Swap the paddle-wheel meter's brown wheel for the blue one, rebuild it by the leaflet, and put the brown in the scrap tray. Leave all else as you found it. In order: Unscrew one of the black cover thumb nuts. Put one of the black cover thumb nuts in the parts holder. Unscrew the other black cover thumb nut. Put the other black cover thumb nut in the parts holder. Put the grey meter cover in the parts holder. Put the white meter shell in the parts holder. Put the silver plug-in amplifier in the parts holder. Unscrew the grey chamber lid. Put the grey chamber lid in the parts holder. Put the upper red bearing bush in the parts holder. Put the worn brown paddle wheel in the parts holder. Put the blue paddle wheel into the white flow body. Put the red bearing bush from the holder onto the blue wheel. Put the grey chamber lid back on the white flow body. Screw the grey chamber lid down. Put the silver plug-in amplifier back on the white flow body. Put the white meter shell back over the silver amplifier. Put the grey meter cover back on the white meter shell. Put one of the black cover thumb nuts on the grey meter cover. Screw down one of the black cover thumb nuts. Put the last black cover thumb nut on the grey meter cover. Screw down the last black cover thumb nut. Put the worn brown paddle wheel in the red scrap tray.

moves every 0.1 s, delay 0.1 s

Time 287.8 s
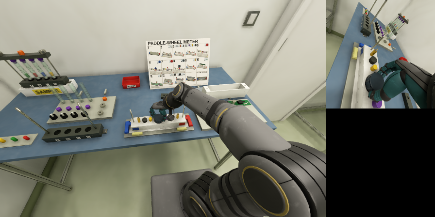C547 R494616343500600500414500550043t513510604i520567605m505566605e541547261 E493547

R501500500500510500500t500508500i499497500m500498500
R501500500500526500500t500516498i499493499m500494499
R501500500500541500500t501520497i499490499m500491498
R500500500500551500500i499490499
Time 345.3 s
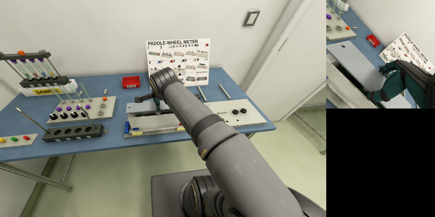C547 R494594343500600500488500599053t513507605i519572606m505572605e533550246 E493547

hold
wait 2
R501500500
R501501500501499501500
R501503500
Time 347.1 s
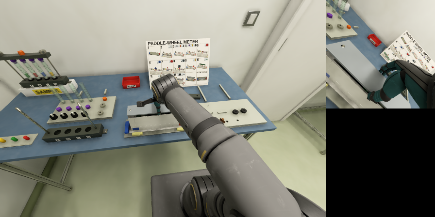C547 R494600342498600500487500599053t513507605i520572606m506572605e533550246 E493547

hold
R500503501
hold
hold
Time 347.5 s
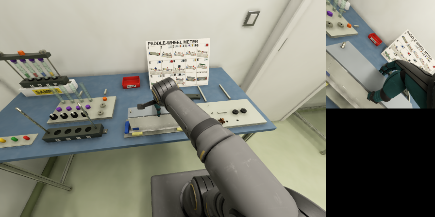C547 R494601343498600500487499599053t513507605i519572606m506572605e533550246 E493547

hold
hold
R500502500
R500502499
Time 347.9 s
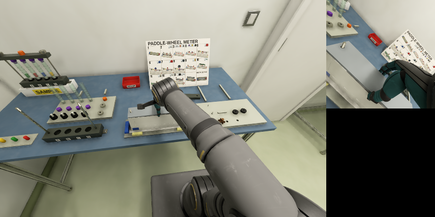C547 R494601343498600500487499599053t513507605i519572606m506572605e533550246 E493547

hold
hold
R501500501
R501500502
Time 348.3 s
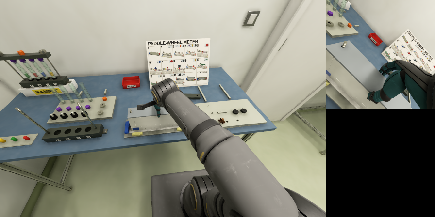C547 R494602342498600500487500599053t513507605i519573606m506572605e533550245 E493547

hold
hold
hold
R501501501t501509500i500496500m499495500
Rt499500500i499500500m500499500
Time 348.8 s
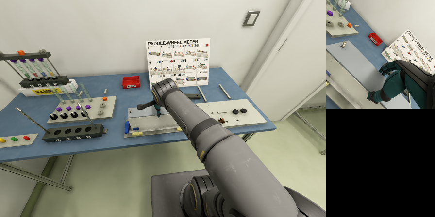C547 R494602343498600500487500599053t513507605i520572606m506572606e533550246 E493547

Rt500499500i500501500m500501500
Rt500499500i500502500m500502500
Rt500499500i500502500m500503500
Rt500498500i500503500m500503500
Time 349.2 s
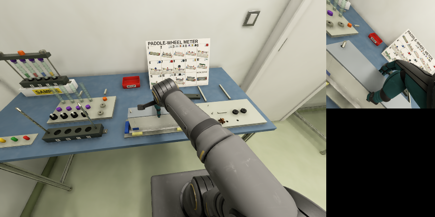C547 R494602343498600500487500599057t513504605i519574606m506575606e533550246 E493547

Rt500493500i500506500m500506500
hold
hold
hold
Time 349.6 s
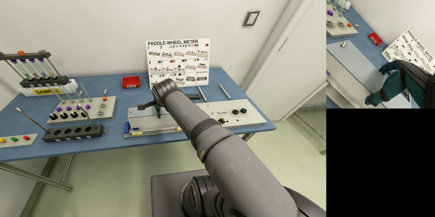C547 R494602343498600500487500599070t513498605i519580606m506580606e533550246 E493547

R500497501
R500493501
R501485501
R501477501
R509472502500499500500t500505500i501496500m500495500
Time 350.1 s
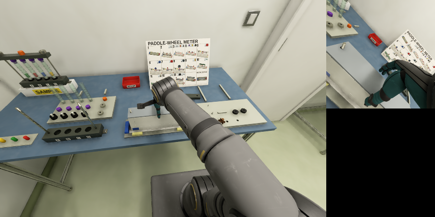C547 R494599343498600500487500599070t513497605i519580606m506580606e533550246 E493547

R523472504500496500500t500511500i501490500m500489500
R540478507500494500500t500511500i500490500m500489500
R554488510500491500500t500510500i500490500m500490500
R562496512500490499500t500503500i500497500
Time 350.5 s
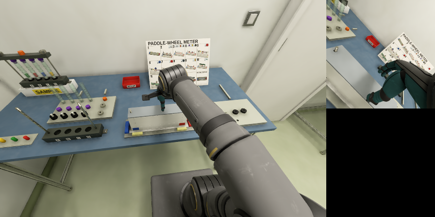C547 R502590344498600500482499598051t513507605i520571606m506570606e536550244 E493547

R566500512500489499500t500503500i500496500
R567501512500489499500t500503500
R567502512500489499500t500502499m500498499
R567505512500490498500t500508499i500495499m499495499
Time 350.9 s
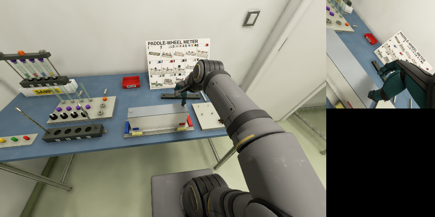C547 R524590348498600500470499595043t513511605i520567606m506566606e540550246 E493547

R566507512500490498500t500501500i500499500m500499500
R565510511500490499500m500501500
R565513511500491499500i500502500
R564516511500491499500t500499500
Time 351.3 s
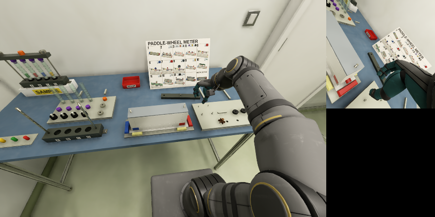C547 R547592351499600500458500591039t513514605i520565606m506565605e542548254 E493547

R565518511500492499500
R564518511500492499500
R564519511500492499500
R564519511500492499500
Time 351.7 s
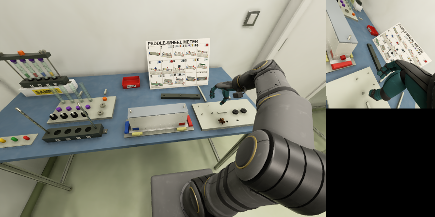C547 R571599355500600500449500586040t513513604i520566605m506566605e540548273 E493547

R564519511500491499500e515520568
R561521510501492500500e525526559
R555525508501492500500
R542529506501494500500
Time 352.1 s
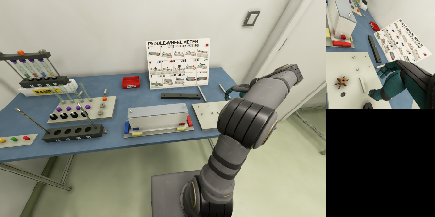C547 R590605358500600500441500581040t513513604i520566605m506566605e547556294 E493547

R527532504
R513530503
R504524501
R501516501
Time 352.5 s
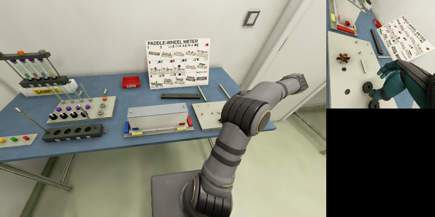C547 R599615359500600500438500578040t513513604i520566605m506566605e552560300 E493547

R499509500
hold
R500501500
hold
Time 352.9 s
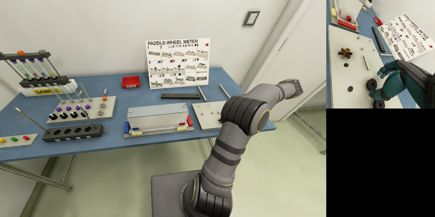C547 R599618359500600500438500578040t513513604i520566605m506566605e552561300 E493547

hold
hold
hold
R499500500
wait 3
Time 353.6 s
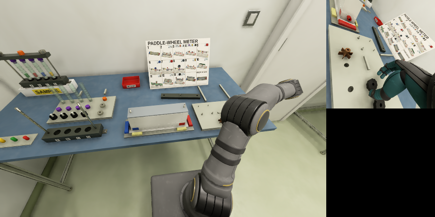C547 R599618359500600500438500578040t513513604i520566605m506566605e552560300 E493547

R500505500
R499511500
R499514500
R500512500
R500508500
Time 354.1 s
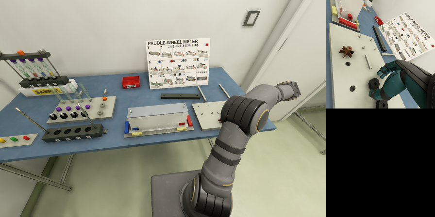C547 R599622359500600500438500578040t513513604i520566605m506566605e552561301 E493547

R500505500
hold
hold
hold
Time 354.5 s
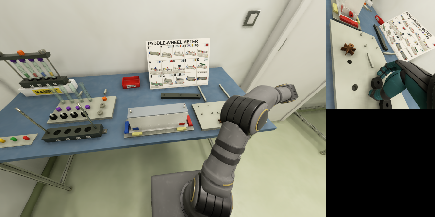C547 R599624359500600500438500578040t513513604i520566605m506566605e552561301 E493547

Rt500505500i500495500m500495500
hold
Rt500505500i500495500m500495500
Rt500505500i500495500m500495500
Rt500504500i500495500m500495500
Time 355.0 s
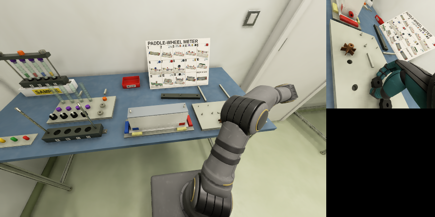C547 R599624359500600500438500578031t513517605i520561605m506561605e552561301 E493547

Rt500504500i500495500m500495500
Rt500499500i500495500m499500500
Rt500503499i500499499m500499499
Rt501511498i499496499m500496499
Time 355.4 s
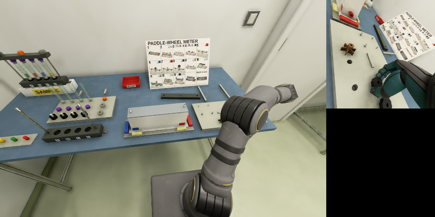C547 R599624359500600500438500578026t513518605i520556606m505558605e552561301 E493547

Rt501519495i499494498m500492497
Rt501514497i499494499m500494498
Ri499493499m500493498
Ri499493498
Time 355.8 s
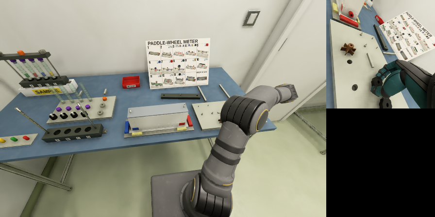C547 R599624359500600500438500578023t513521604i520557605m505557605e552561301 E493547

Rt501513497
hold
hold
hold
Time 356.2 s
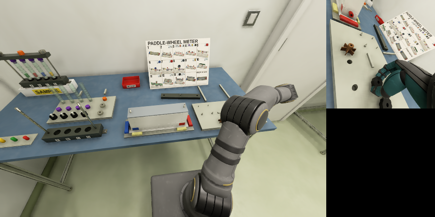C547 R599624359500600500438500578023t513521604i520556605m506557605e552561301 E493547

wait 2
R500493500
R500486500
R498474500
R494466499499499500500
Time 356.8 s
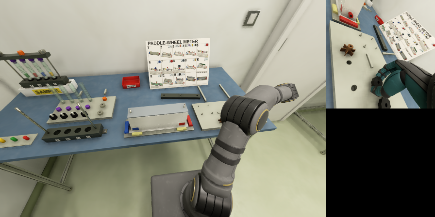C547 R599620359500600500438500578023t513521604i520556605m506557605e552560300 E493547

R480461497499494500500
R464460494500488500500
R450463492500483500500
R443467490500481500500t501515496m499492497
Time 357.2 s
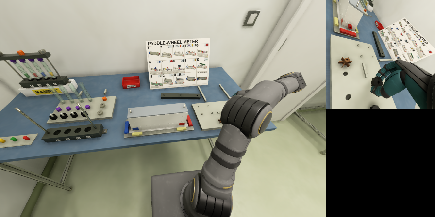C547 R591608358500600500432500573023t513521604i520556605m506557605e547555294 E493547

R440471489499480501500t501517495i499492498m499491497
R439472489500480501500t502518494i499491498
R439472490500479501500
R439473490500479500500t502518495
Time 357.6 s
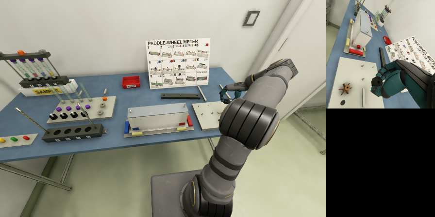C547 R569597354500600501415500553022t513522604i521556605m505557605e541550283 E493547

R439477490499479500500t501518495m500490496
R439481490499479500500
R442487491499478501500
R445491492500477501500
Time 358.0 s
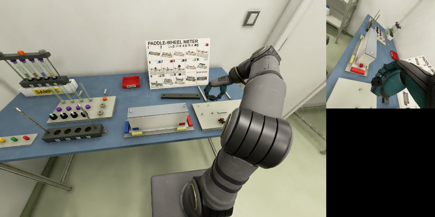C547 R550590351501600500406501534022t514522604i521556605m505556605e539548276 E493547

R448495493500477501500
R448497493500477501500
R447499493499476500500
R447500493500476500500
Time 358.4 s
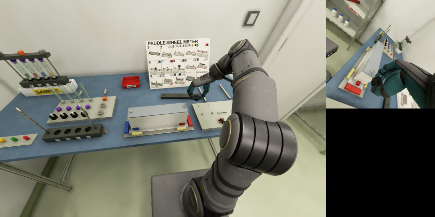C547 R530588348500600500400500503022t514522604i521556605m505556605e537548275 E493547

R447500493500476500500
R448500493500477501500
R448499493499477501500
R448499493499477501500
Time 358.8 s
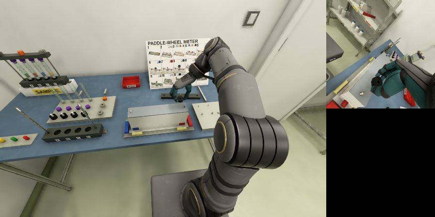C547 R514588346501600500402501479022t514522604i521556605m505556605e534548277 E493547

R447499493500477500500
R447500493500476500500
R447500493500476500500e479507518
R448500493500477501500
